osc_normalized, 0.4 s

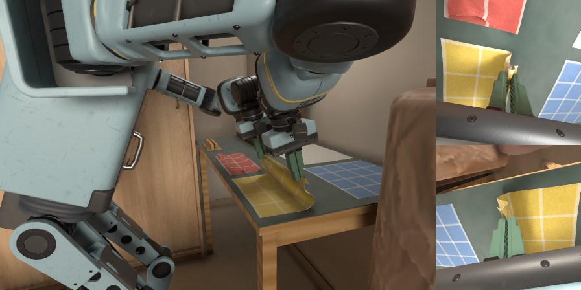R 445 -205 861, 25 0 -97, -97 0 -25, 2. L 442 -14 860, 24 0 -97, 97 0 24, 8. Base. Camera 151 -660 1073, 22 95 -24, 97 -24 -6

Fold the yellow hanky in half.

[-0.145, 0.001, -0.094, -0.006, -0.195, 0.000, 1.00, -0.135, 0.005, -0.099, 0.003, -0.199, 0.000, 0.88, 0.000, 0.000, 0.000]
